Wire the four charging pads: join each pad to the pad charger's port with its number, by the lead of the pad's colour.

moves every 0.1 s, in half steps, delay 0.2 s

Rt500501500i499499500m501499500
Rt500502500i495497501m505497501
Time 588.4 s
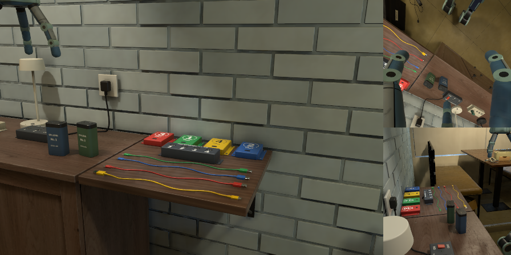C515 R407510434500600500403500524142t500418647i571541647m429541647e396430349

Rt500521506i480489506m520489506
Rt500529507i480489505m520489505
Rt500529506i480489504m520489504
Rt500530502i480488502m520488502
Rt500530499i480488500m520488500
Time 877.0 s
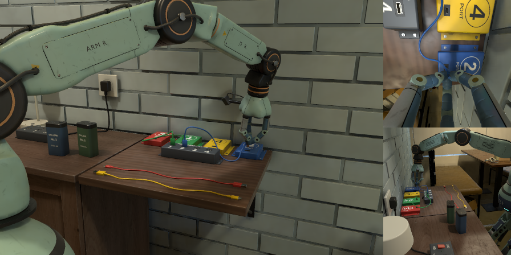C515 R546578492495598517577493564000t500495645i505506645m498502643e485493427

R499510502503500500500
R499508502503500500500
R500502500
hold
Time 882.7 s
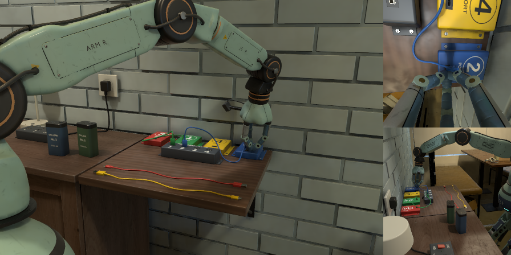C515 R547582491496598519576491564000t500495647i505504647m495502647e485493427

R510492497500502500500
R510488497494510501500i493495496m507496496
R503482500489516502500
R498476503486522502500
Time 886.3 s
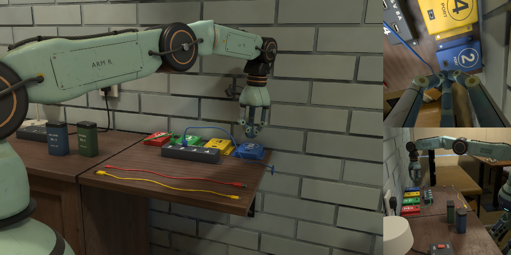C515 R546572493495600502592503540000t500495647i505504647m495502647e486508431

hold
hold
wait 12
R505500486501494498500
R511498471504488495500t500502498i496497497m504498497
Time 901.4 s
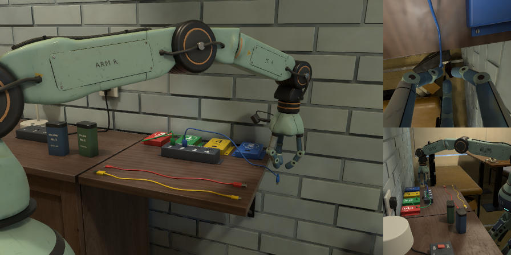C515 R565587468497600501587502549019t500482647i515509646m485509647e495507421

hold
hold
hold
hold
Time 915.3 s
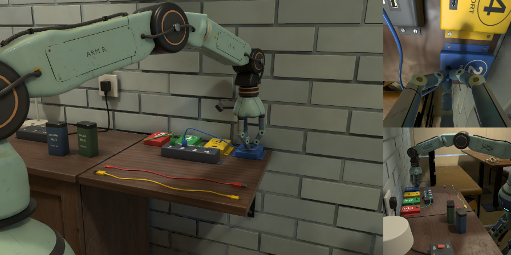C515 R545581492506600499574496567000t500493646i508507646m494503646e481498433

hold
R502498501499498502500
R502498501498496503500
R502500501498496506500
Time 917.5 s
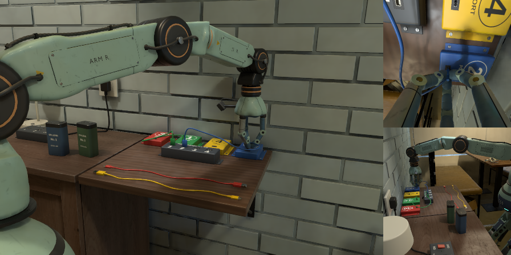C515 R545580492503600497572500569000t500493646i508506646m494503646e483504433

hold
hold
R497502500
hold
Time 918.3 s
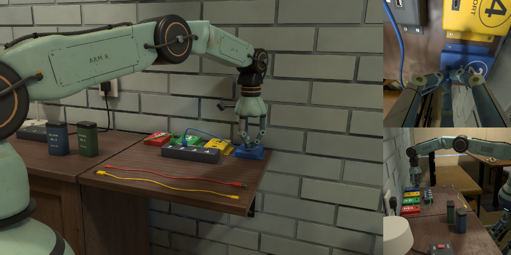C515 R545580492503600497572500569000t500493646i508507646m494503646e483504433

R500504500499500502500
hold
R500504500
hold
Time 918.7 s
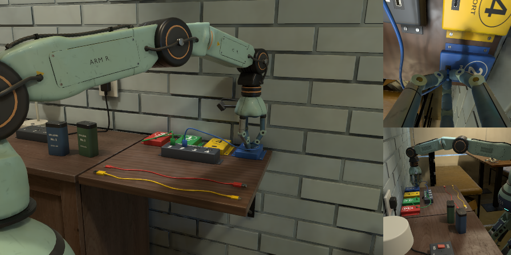C515 R545581492502600496572501569000t500493646i508507646m494503646e484506433

hold
R500500500
R500498500
R500494500
R502492501
hold
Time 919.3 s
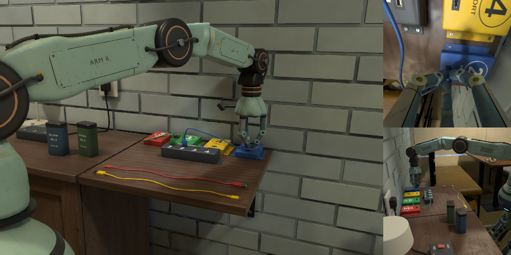C515 R545580492502600496572501569000t500493646i508507646m494503646e483505433

R501500498
R500502500
R500504500
hold
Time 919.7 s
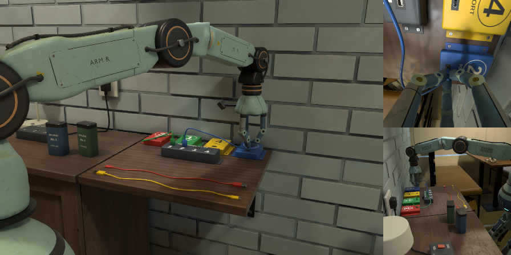C515 R546580492502600496572501569000t500493646i508507646m494503646e484506433

hold
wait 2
R499500502
hold
hold
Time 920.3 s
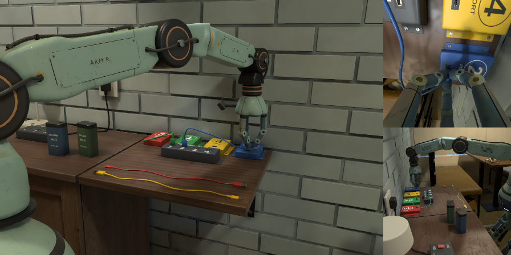C515 R546580492502600496572501569000t500493646i508507646m494503646e484506433

hold
R498500499
hold
hold
hold
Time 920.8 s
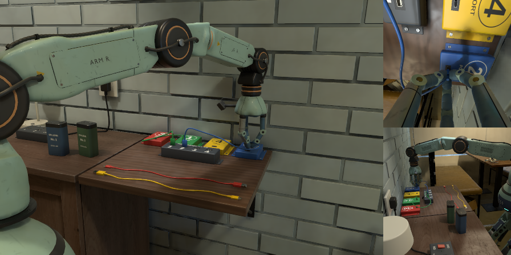C515 R545580492502600496572501569000t500493646i508507646m494503646e483505433

hold
R500502500
hold
R501504498
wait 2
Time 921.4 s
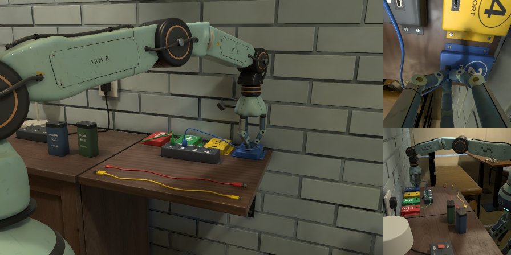C515 R545580492502600496572501569000t500493646i508507646m494503646e483505433

hold
hold
R500502503
R500504503
R500504500
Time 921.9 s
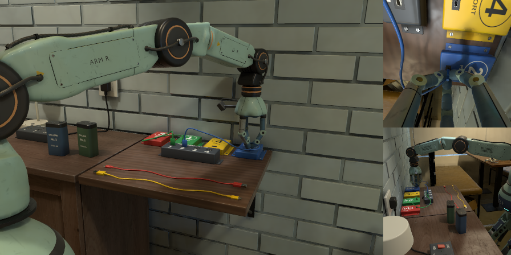C515 R545581492502600497572501569000t500493646i508507646m494503646e484506433

R498506499
hold
hold
hold
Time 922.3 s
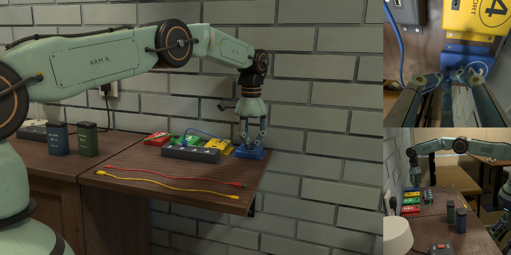C515 R545581492502600497572501569000t500493646i508507646m494503646e484506433

hold
R500506500
R500508500
hold
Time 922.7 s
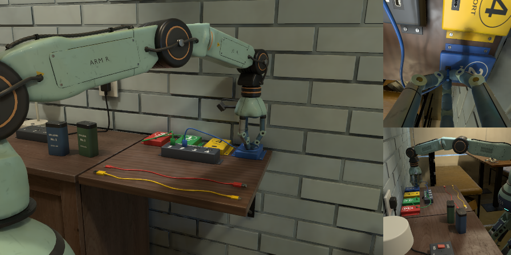C515 R545581492502600497572501569000t500493646i508507646m494503646e484506433

hold
R497504500
hold
R498502499
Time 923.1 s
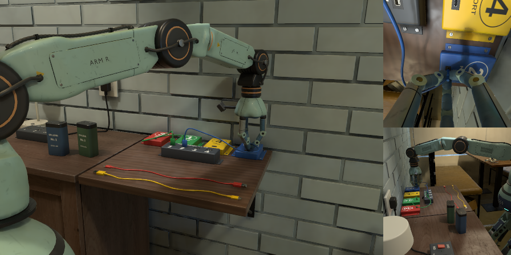C515 R545581492502600497572501569000t500493646i508507646m494503646e483505433

hold
hold
R499500502m507496496
R498498503t500505498i494494497m505497497
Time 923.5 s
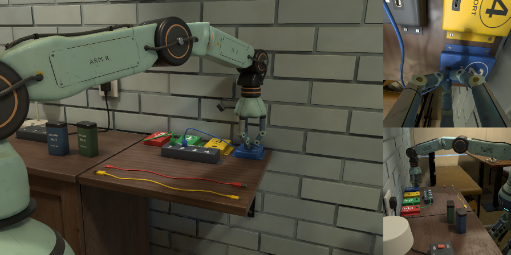C515 R545581492502600497572501569000t500493646i508507646m494503646e483505433

R498496503t500501499i498496499m501500499
R498494503t500498500i501498500m498502501
Rt500498500i501498500m497502501
Rt500498500
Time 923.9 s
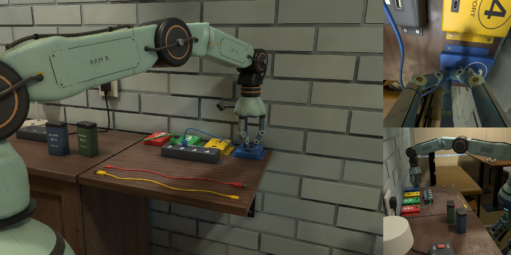C515 R545581493502600496572501569002t500491647i508507647m493503646e483505434

hold
Rt500500499i501498500
Rt500501499
hold
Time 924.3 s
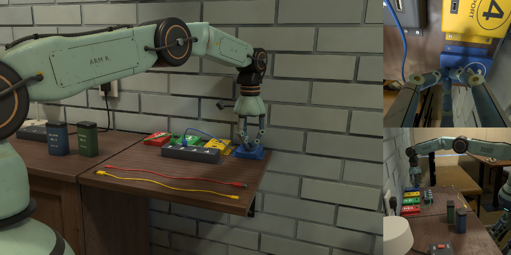C515 R545580493502600496572501569006t500488647i509506647m491505647e483505434

Rt500502499i500499499
hold
Rt500502499i499499499
Rt500502499
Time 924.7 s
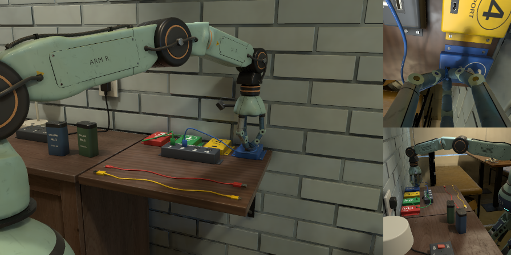C515 R545580493502600496572501569006t500489647i510505647m491505647e483505434

Rt500501500i500499500m505497500
Rt500499500i501500500
R500498500m505497500
Rm506497499
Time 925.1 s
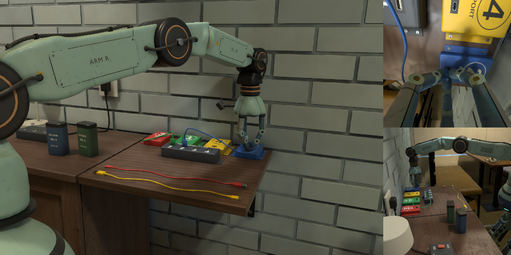C515 R545580493502600496572501569004t500489647i510505647m493504647e483505434

Rt500502499i498499499m503499498
Rt500506498i493497497m506497496
Rt500505499i494497498m504498497
Rt500504498i494497497m504497497
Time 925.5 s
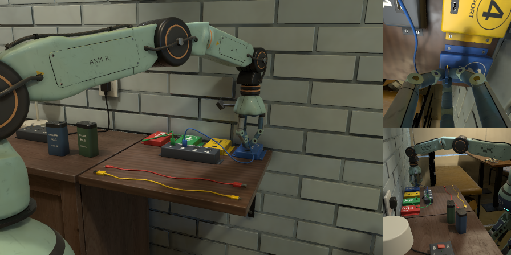C515 R545580493502600496572501569002t500489646i510506646m497502646e483505434

Rt500504498m504497497
Rm497502501
Rm496503502
Ri496496498m495503503
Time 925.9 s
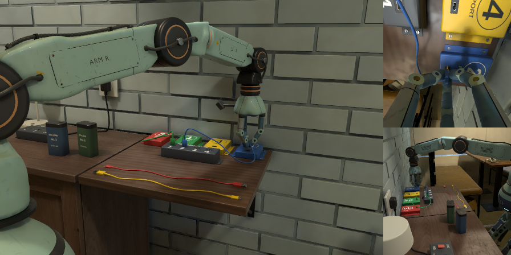C515 R545580493502600496572501569000t500490646i508506646m497502646e483505434

hold
Rm499500500
Rm501499499
hold
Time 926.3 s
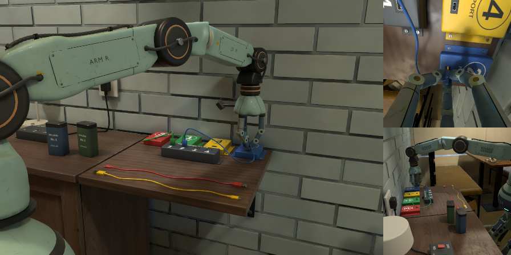C515 R545580493502600496572501569003t500490646i508506646m493504648e483505434

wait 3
R504496498500506500500
R507490493501514498500
R513484489503524500500
R514480488502530501500
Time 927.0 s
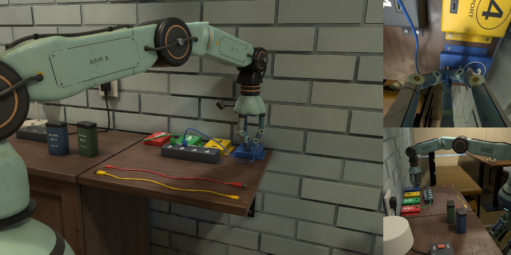C515 R545579492502600497574501567003t500490646i508506646m493504648e483504433

R515482486502532501500
R515484486503532500500
R515484486503532500500
R513488485502532501500
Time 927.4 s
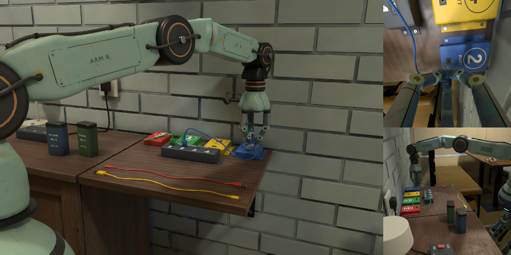C515 R548575490501600498587500549003t500490646i508506646m493504648e485503431

R513494485502532501500
R513498485503532500500
R512498484503532500500
R512500484500532500500
